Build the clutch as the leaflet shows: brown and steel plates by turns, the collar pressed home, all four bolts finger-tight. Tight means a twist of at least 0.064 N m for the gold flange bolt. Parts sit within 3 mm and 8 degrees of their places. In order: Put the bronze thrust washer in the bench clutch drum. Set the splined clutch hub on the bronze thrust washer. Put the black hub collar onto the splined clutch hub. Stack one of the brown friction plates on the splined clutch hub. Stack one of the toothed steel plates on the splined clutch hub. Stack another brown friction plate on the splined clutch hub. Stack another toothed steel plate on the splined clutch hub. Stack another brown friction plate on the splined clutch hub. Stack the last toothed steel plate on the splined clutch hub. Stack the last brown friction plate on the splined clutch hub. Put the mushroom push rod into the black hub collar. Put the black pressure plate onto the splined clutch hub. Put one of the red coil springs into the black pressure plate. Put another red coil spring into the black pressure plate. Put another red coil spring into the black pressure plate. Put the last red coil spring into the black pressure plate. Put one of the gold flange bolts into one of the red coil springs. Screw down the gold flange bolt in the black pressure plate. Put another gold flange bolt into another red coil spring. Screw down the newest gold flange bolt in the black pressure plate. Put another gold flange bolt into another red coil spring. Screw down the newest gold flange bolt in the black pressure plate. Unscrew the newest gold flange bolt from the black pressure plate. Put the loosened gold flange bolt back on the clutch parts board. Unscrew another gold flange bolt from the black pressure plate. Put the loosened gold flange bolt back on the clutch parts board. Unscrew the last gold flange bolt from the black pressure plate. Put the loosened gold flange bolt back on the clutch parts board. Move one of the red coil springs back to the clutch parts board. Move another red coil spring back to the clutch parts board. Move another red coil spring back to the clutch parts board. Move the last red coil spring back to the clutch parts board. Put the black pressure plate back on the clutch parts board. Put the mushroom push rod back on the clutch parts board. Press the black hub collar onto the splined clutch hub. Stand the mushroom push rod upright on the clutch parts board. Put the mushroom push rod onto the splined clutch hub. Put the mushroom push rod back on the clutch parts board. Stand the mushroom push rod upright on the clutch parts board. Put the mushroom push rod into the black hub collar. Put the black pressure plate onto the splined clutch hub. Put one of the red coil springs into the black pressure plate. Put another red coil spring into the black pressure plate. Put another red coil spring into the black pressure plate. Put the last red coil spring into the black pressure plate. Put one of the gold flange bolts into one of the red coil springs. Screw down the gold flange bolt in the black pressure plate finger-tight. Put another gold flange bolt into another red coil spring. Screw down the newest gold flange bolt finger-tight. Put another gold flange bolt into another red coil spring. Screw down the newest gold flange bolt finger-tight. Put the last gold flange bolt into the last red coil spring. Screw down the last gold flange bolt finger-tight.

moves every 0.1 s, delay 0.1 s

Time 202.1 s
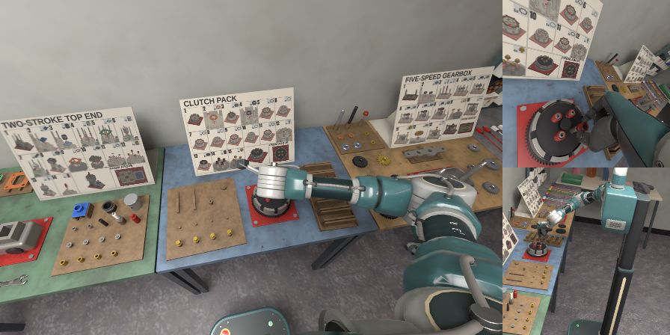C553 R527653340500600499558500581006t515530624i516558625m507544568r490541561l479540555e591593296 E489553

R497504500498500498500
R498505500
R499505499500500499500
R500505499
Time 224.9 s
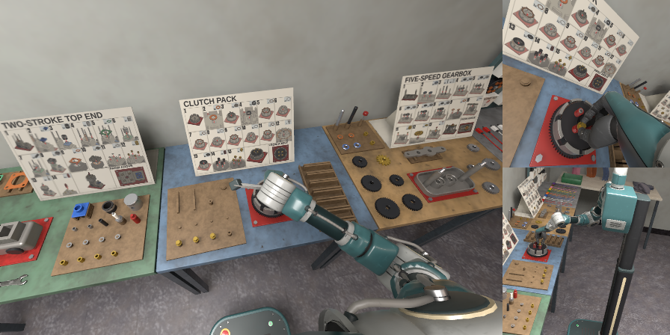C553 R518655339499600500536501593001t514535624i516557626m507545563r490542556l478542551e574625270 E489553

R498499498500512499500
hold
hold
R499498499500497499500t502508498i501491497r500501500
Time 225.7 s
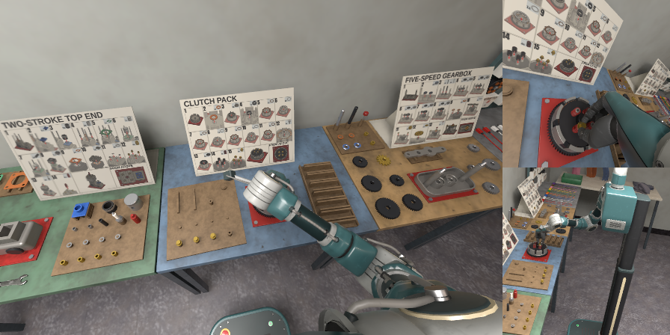C553 R518655338500600500535500594003t515535624i516559626m507545563r490542556l478542551e577624269 E489553

R500499499500444500500t500498500i500501500
R499499498500443500500t500495499i500504499m500500502r500500501l500499501
R498499498499444500500t500496500i499504499r500498503e535450520
R499499500499449501500t500498500m500499507r500499506l501498505e524453525
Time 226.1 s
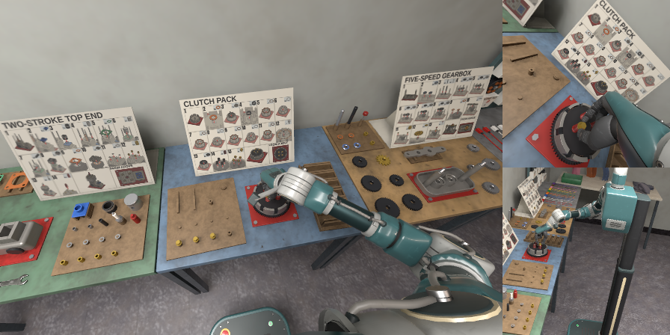C553 R517655338502600500446501584008t515531624i516562625m507545564r490541557l478541552e601602275 E489553

R500499500500454501500i499501500m500497506l501499504e514456527
R501499500500457501500m499499506r500500503e505464527
R501499500500459500500m499500505r500500502l500500502
R500499500500459501500r500500502e489493520
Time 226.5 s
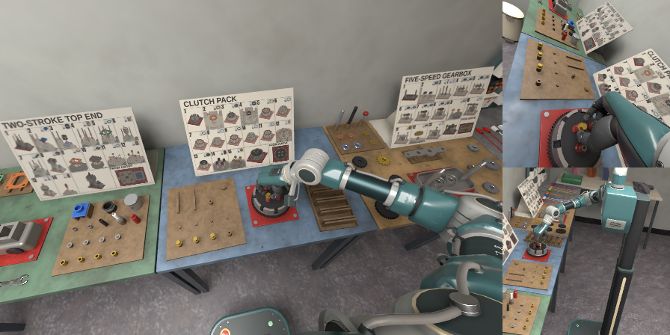C553 R517655338501600500408501539009t515529624i515565625m507543570r490540562l478540556e604590283 E489553

R499499499499455501500r500500502l500500502
R499499499499449500500r500500502
R498499499499445499500r500500502l500500502
R498499499499444499500m500500501
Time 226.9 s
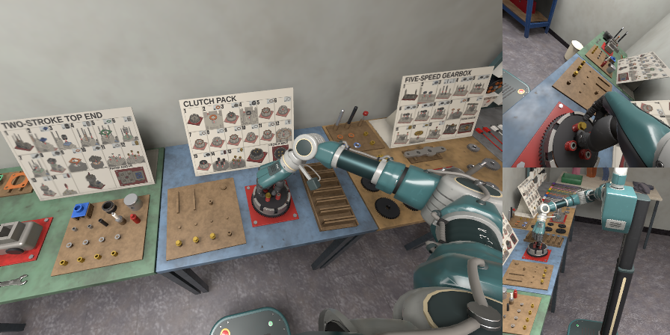C553 R517655338500600501407500463009t515529624i515565625m506543573r490540565l478540558e592590296 E489553

R499500498499443499500l501500501
R500500498499443499500e457496529
R500500499500458499500
R499499500500481498500l500499500
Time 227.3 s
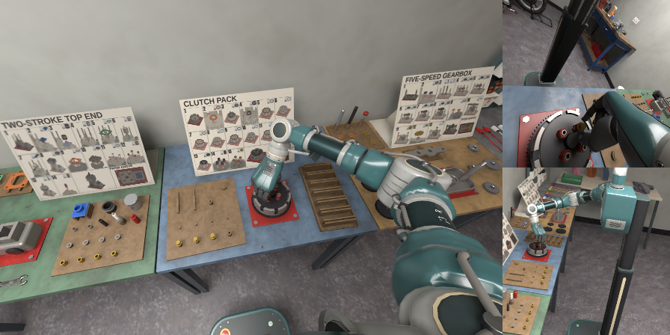C553 R517655338499600500463500407009t515529624i515564625m506543574r490540566l479540559e577589307 E489553

R500500499500495498500
hold
hold
R499499499500501500500t500505500i500496500
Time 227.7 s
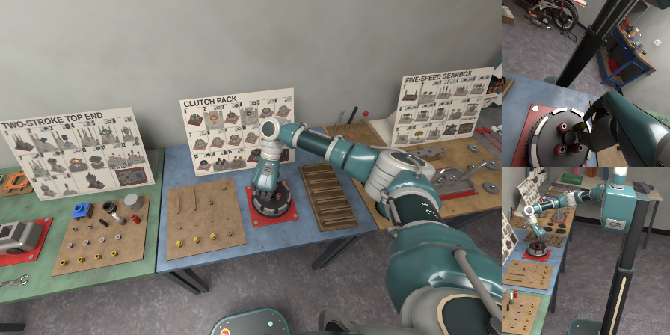C553 R517655338500600500472500404009t515529624i515564625m506543574r490540566l479539559e576589308 E489553

R499499498500502500500
R500500498500504500500i501495500
R500500499500505500500i501495500
R500500499500513500500t500499500i500495500
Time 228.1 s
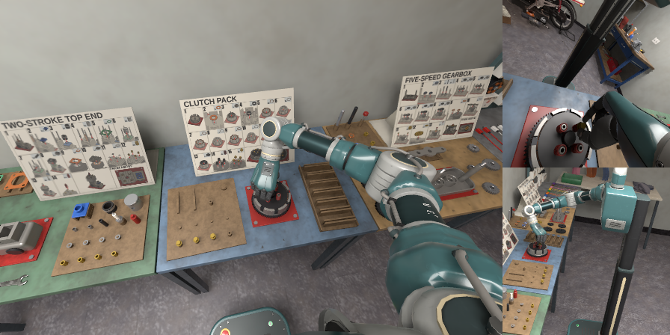C553 R518655338500600500468500405003t515533624i516560625m506543574r490540566l479539559e577590307 E489553

R499499498500524500500i500497500
R499499499501536500500t500505499i500497499m500500499
R500500499501545500500t501510497i501493497m500500497r500500497l500501498e534500477
R500500499500551501500t502513497i502490496l501500497
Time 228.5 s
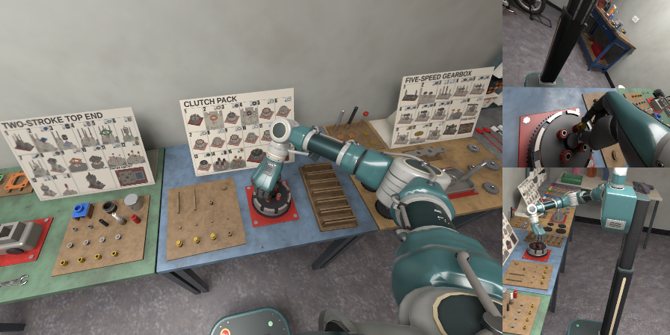C553 R517655338501600500432501426002t514533624i516557626m506543574r490540566l478539559e587591300 E489553

R499500499500552501500t503511497m500500497r500500497l501501497
R499499499501550501500i502489496m500500497r500500497l501501498
R499500498501547501500m500500497r500500497l501501498
R499500498501545501500m500500497r500500497l500500498
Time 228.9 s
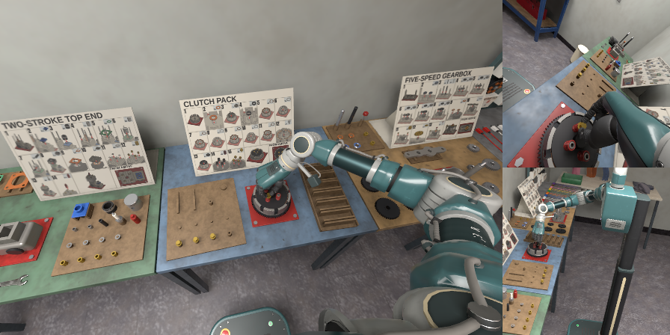C553 R517655338501600500400501492001t514535624i516557625m506544570r490540562l479540556e600589289 E489553

R499499498501544501500e515507476
R499499498501544501500m500500497r500501497l500500498e506525470
R498499498501546500500e494543464
R498499499501548500500m500500497r500501498l500501498e483550464
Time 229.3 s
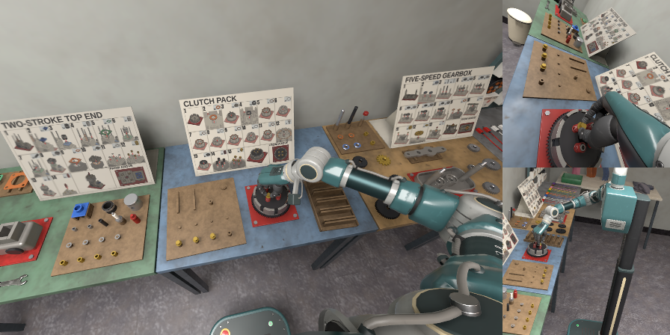C553 R517655338500600500416500555001t514535624i516557625m506544567r490541559l479540553e603598276 E489553

R499499499501551500500
R500499499501552500500m500501498r500501498
R499499499501552500500
R499499499500553499500
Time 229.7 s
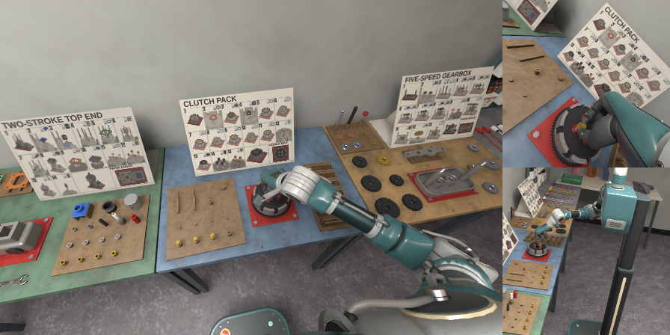C553 R517655338499600500475500597001t514535624i516557625m506544564r490542557l478541552e589617267 E489553

R499499499500553499500m500501499r499502499l500501499
R499499498500551499500
R499499498500535499500
R498499498500515499500
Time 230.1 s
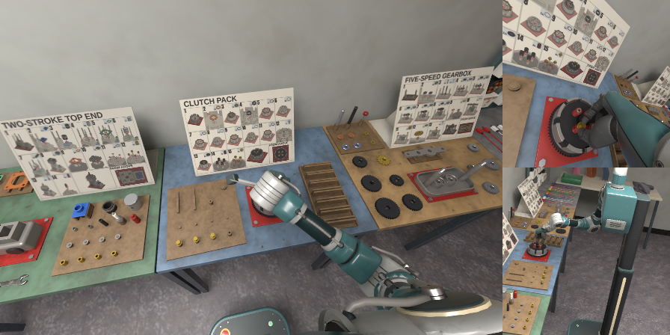C553 R518656338499600500547501588002t514535624i516557625m506546563r490543556l478542551e568629266 E489553

hold
R499499498
hold
Rt502509497i501491497
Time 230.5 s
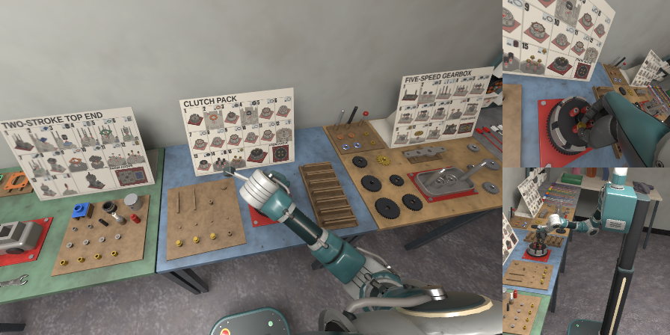C553 R518656338499600500552500585002t515535624i516557625m506546563r490543555l478542551e567629266 E489553

R499499498500498499500t501504499i500496499
R499498499500494499500t500499500i500501500
R500498499500477499500t500498500e529488501
R500498499500457500500t500498500i500501500
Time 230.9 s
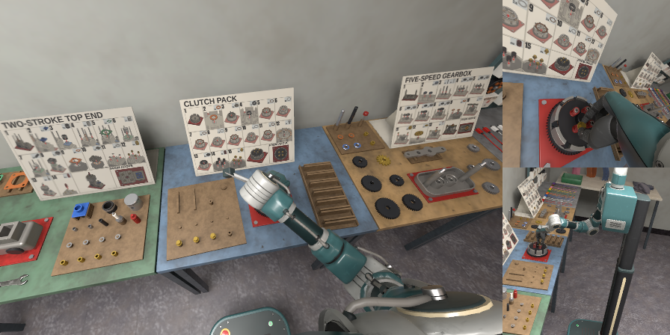C553 R518655338500600500545500589003t515534624i516559626m506546563r490543555l478542551e572627266 E489553

R500499499500446500500t500497500i500501500
R499499499499443500500t500496500i500503500
R498499498499444500500t500497500i500503499e551454514
R498499498500445501500
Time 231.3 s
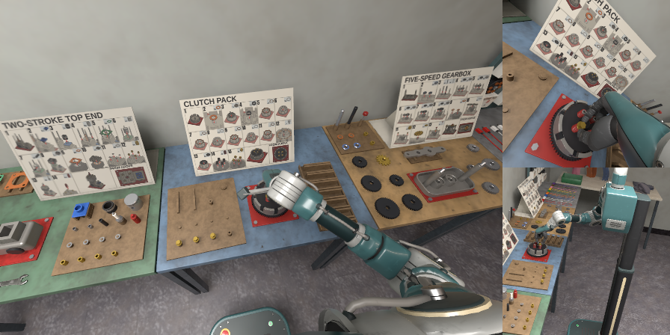C553 R517655338502600499469501595008t515530624i516562626m506546563r490543555l478542551e594612269 E489553

R499499499500449501500m500500502r500499502l500499501e531451526
R500499500500453501500i499501500m500498507r500498506l501498505e521450532
R501499500499456501500m500499504r500499504l500499504e511454533
R501499500499458501500m500499506r501497504l501498504e500467530
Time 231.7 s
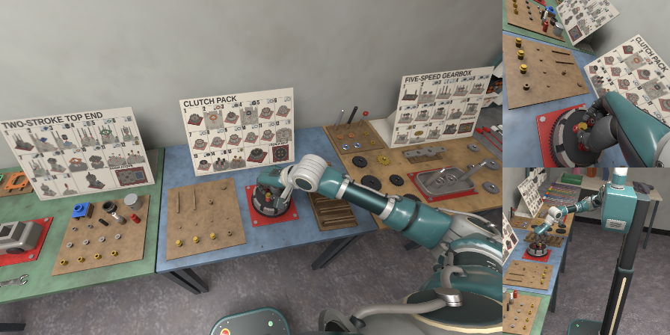C553 R517655338502600500417501556009t515530624i516563625m506545566r490542558l478541553e603597278 E489553

R500498500500457501500m500501504r501498504l501498503
R499498499499453500500l501499503
R499499499499448500500m500500502r500500502
R499500499499445500500m500500502r499500502l500500502
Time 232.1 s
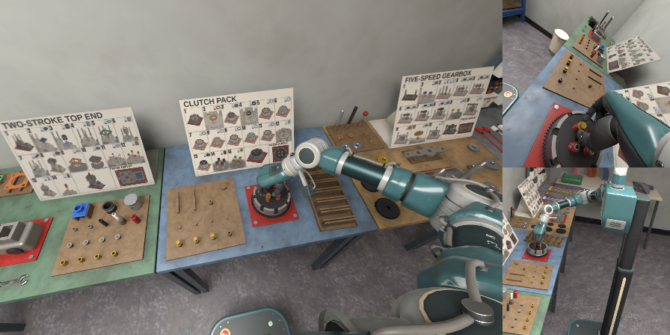C553 R517655338501600500401501485010t515530624i515564625m506545572r491540564l479539558e596590292 E489553

R499500499499444500500
R499500499499443499500m500500502l500500501e458499532
R499500499499443499500r500501501
R499499499499456499500
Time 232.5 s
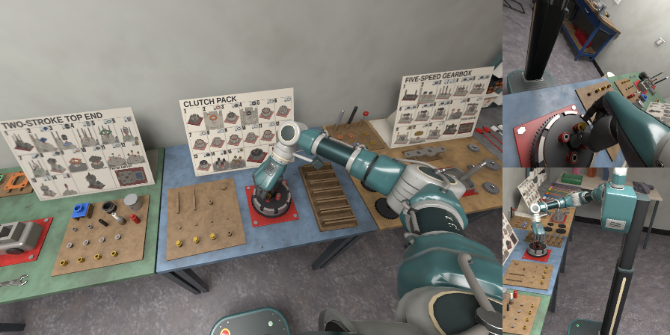C553 R517656338500600500436500423010t515530624i515564625m507544573r490540565l479539559e584591302 E489553

R499499499500478498500
hold
hold
hold
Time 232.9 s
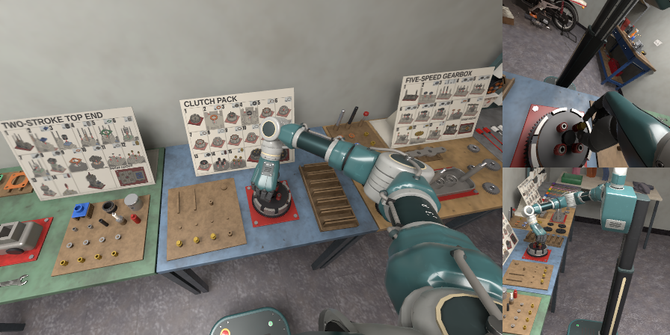C553 R518655338500600500472500404009t515530624i515564625m507544574r490540566l478539559e576590307 E489553

hold
R499500499500501500500t500502500i500499500
R499500499500503500500t500505500i500497500
R500499499500505500500
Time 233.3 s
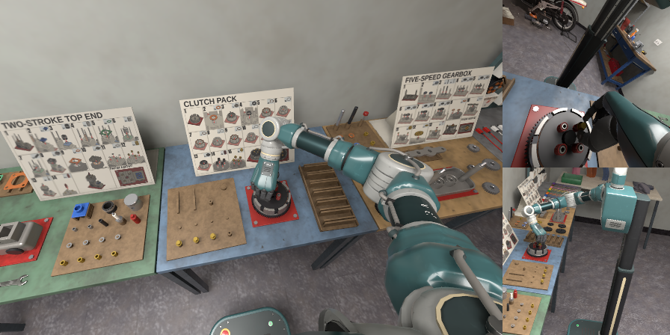C553 R518656338500600500471500404008t515531624i515563625m507544574r490540566l478539559e576590307 E489553

R500499499500508500500t500504500i500497500
R499500498500517500500t500504500i500497500
R499500498501529500500t500504500i500497500
R500500498501540501500t500499500i500496500e530500482
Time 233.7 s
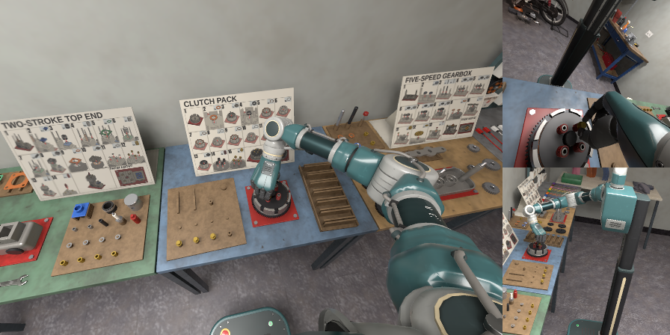C553 R518655338501600500457500410003t515534624i516560625m507544574r490540566l478539559e578591306 E489553

R500500498500548501500t501502499i500499500
R500500499500551501500t502507498i501496499m500499499r500500499l500500499
R499500499501552501500t503513496i502492497m500500497r500500497l501500497
R499500499501550500500t503513496i502490496
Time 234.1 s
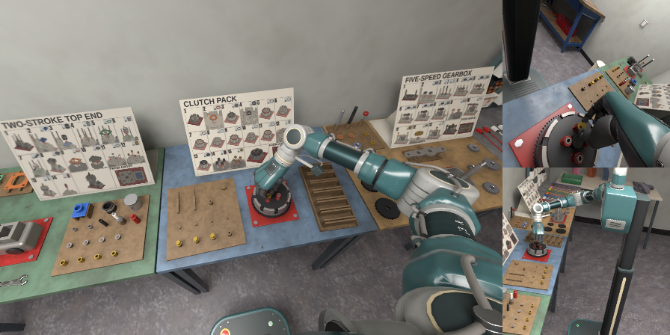C553 R517656338501600500407500464002t514535624i516559626m507544574r490540565l478539559e596591292 E489553

R499500499501547500500i501489496m500500497r500500497l501501497
R499499498501544501500m500500497r500500497l501501497
R498499498501542501500m500500497e513508476
R498499498501542501500m500500497r500500497l500500498e503528470
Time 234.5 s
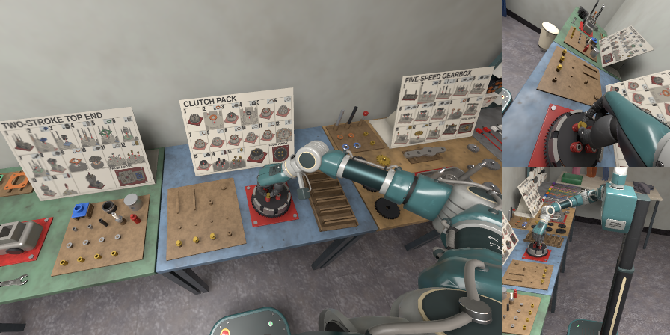C553 R518656338501600499405501531001t515536624i516559625m507544570r490540561l479540555e603590283 E489553

R498499498501546501500e493543465
R499499499501549500500m500500497r500501497l500500498
R499499499501551500500e476542476
R499499500501552500500m500500497r500501498l500501498
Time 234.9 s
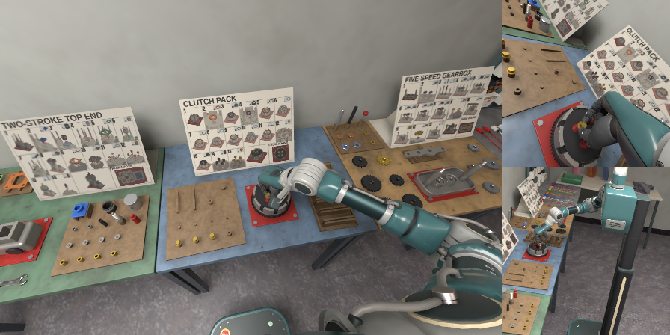C553 R517656338500600499438501579001t514536624i516559625m507544567r490540559l479540553e600603273 E489553

R499499499501553500500
R499499499501553499500m500501498r500501499l500501499
R499499499500553499500e444533500
R499499499500548499500
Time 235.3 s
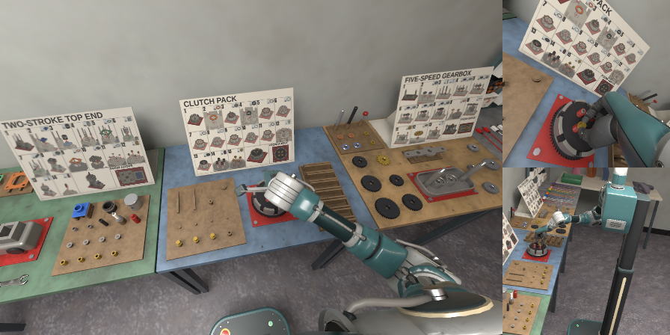C553 R518656338499600500520500598001t515536624i516559625m507545564r490542557l478541551e577625267 E489553

R499499499500529499500m500500499r499501499l500501500
hold
hold
R499499499500500499500
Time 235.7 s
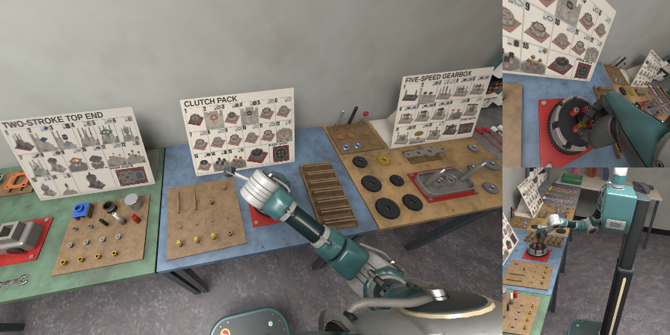C553 R518656338499600500553501585001t515536624i516559625m507545563r490543556l478542551e569628268 E489553

Rt501508498i501493498
R499498499500497499500t500502499i500498499
R500498499500490499500t500499500i500501500
R500498500500471500500t500499500i500501500
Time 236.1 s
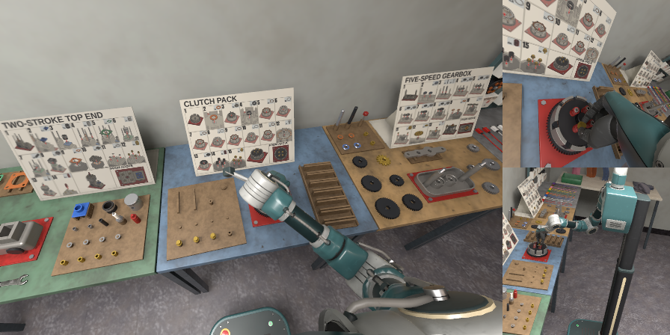C553 R518656338501600500549500587002t515535624i516559625m507545563r490543556l478542551e571627268 E489553

R500498499500453500500t500499500i500502500e554473500
R500499499500445500500t500498500i500503500
R499499499500443500500t500497500
R498499498500444500500
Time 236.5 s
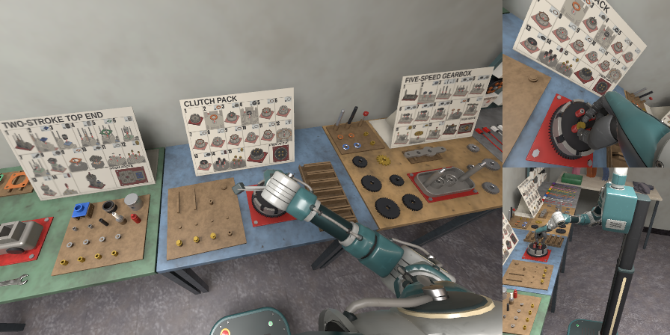C553 R518655339501600500484501599006t515532624i516562625m507545563r490543556l478542551e592614270 E489553

R498499498499446500500t500498500m500500502r500498502l500499501e535453519
R499499499499449501500i499501500m500499507r500498506l501498505
R500499499499453501500m500499505r500500505l500499503e515458528
R500500499499455501500m500497505r500500503l501499505e507462530
